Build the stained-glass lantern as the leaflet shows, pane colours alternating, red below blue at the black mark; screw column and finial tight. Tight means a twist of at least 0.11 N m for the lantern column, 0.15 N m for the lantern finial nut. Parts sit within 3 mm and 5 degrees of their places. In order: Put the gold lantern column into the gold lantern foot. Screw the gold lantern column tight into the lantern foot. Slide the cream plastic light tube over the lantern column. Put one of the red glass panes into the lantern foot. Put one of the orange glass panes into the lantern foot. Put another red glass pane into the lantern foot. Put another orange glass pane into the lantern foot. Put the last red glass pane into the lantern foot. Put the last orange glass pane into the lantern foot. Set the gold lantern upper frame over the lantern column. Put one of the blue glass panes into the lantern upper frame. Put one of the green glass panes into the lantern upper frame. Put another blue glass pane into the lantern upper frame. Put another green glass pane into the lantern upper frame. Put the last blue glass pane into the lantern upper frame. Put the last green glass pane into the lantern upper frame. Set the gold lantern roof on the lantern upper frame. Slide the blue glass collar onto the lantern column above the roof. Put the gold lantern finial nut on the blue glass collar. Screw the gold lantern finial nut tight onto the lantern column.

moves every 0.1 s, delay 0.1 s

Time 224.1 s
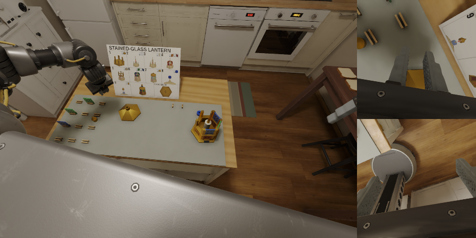C559 R617583295500600500597500474110e638489240 L396653386469592526564500577022e380564328 E515559

L445515509500471501500
L448516509500473501500
L453518508500476500500
L460518507501480500500
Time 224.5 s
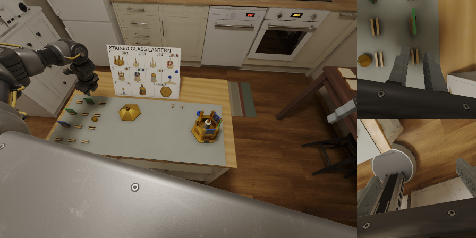C559 R617583295500600500597500474110e638489240 L374660389461592511527500596022e387569331 E515559

L473517505500487501500
L486513503500493501500
L496507501500497501500
L499502501
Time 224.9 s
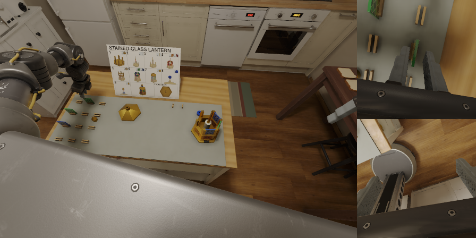C559 R617583295500600500597500474110e638489240 L364666391460591504510500600022e395574335 E515559

hold
hold
hold
L501509500
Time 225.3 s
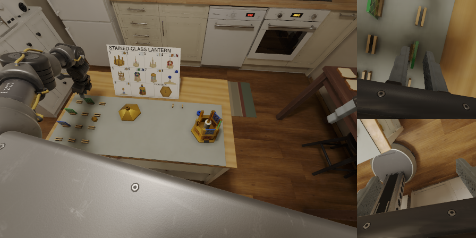C559 R617583295500600500597500474110e638489240 L364667391459591504510500600022e395575335 E515559

L501517499
L501522499
L501520500
L500515500
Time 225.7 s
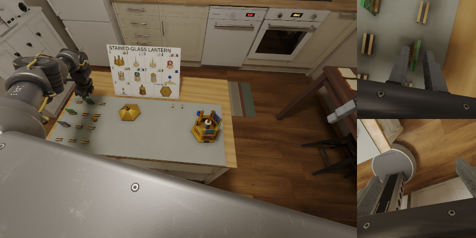C559 R617583295500600500597500474110e638489240 L364674391459591504510500600022e401581336 E515559

L500508500
hold
hold
L500500500501500500478
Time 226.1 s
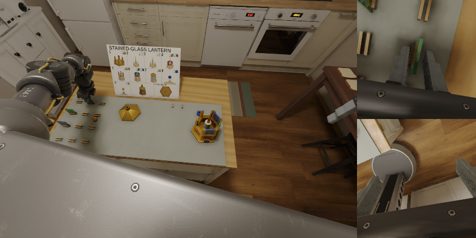C559 R617583295500600500597500474110e638489240 L364677391459591504510500600022e403583337 E515559

hold
L499500500
hold
hold
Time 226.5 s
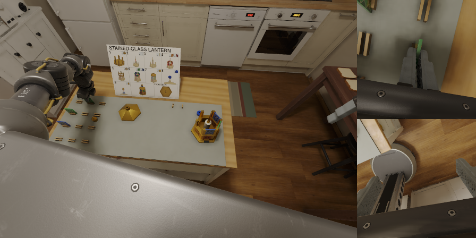C559 R617583295500600500597500474110e638489240 L364677391459591504510499600004e402583336 E515559

hold
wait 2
L500490500
L502480500499501500500
L510473498500505499500
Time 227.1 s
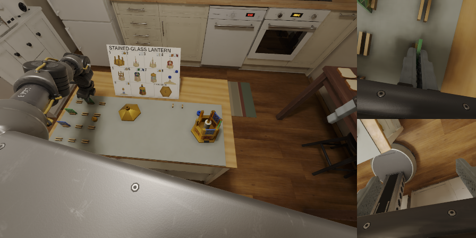C559 R617583295500600500597500474110e638489240 L364674391459591504510500600004e398579335 E515559

L522472495500510499500e464471488
L535472492500516500500e468472488
L547476491499520500500
L553479490499522500500
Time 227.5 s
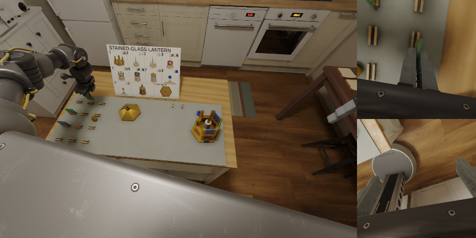C559 R617583295500600500597500474110e638489240 L378662389461591513530500595004e386568331 E515559

L555482490500524500500
L556484491500526500500
L556486490499527500500
L557486490499529499500
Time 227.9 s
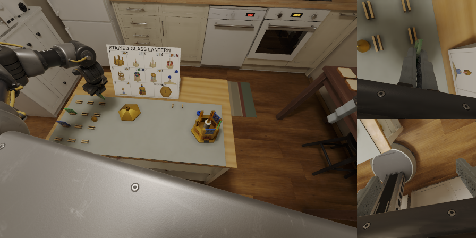C559 R617583295500600500597500474110e638489240 L397655385467591524558500581004e383565329 E515559

L558487490499530499500
L558488489500531500500e508493507
L559489489500532500500e510495508
L559489489500532500500e510498508
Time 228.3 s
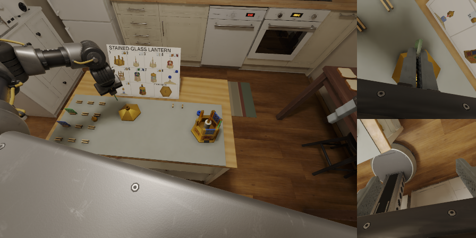C559 R617583295500600500597500474110e638489240 L421650381480591536587500549004e385562332 E515559

L560490489499532500500e513500510
L559490489500533500500e513499510
L559490489500533499500e515498510
L559490488500533499500e517499510
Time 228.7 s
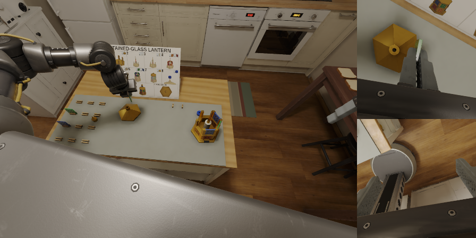C559 R617583295500600500597500474110e638490240 L445646376498591541600501505004e391562336 E515559

L559491487499533500500e519500512
L559492486499533500500e522499513
L558493487500532499500
L559492487500532499500
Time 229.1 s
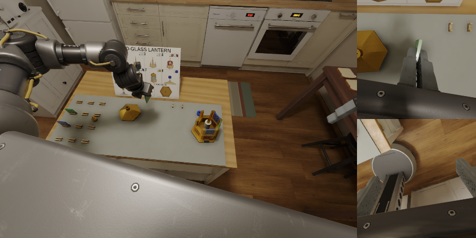C559 R617583295500600500597500474110e638489240 L470642370517592537591500458004e401562341 E515559

L558493486500531500500
L558493486500530500500
L558494486500530499500
L558495486500529499500e539498511
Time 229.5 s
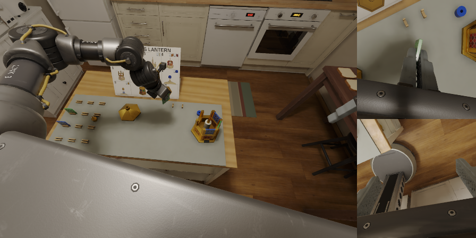C559 R617583295500600500597500474110e638489240 L494639365531591526564500423004e415562346 E515559

L558496485500528500500
L558496486500526500500
L557498486500524500500
L556500487500522499500
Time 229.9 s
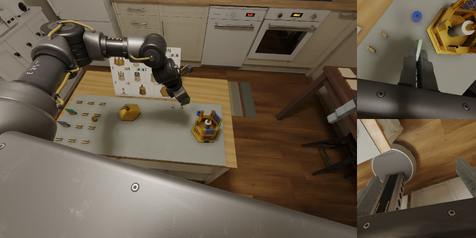C559 R617583295500600500597500474110e638489240 L518638359539591512530500405004e434562350 E515559

L554502488500520499500
L544505491500516500500
L533508494500512500500
L518510497
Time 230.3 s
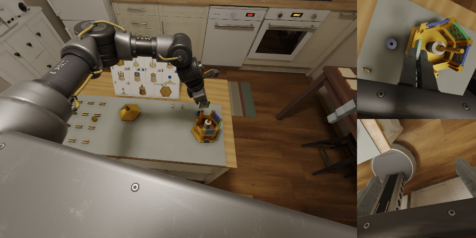C559 R617583295500600500597500474110e638489240 L538640354540592501503500400004e452563350 E515559

L506511499
hold
L498503500
hold
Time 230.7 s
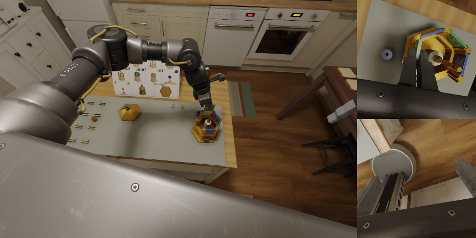C559 R617583295500600500597500474110e638489240 L542643354541591500500500400004e454565349 E515559

L500500500
hold
L500500500
L499501500500501500500
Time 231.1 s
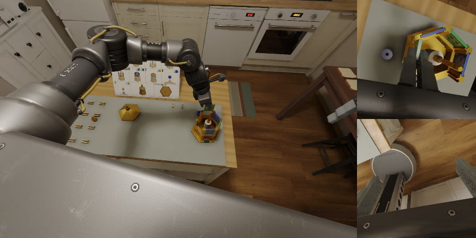C559 R617583295500600500597500474110e638489240 L541643354541591500500500400004e454565349 E515559

L499503500
L499504500
L500505500
L500506500
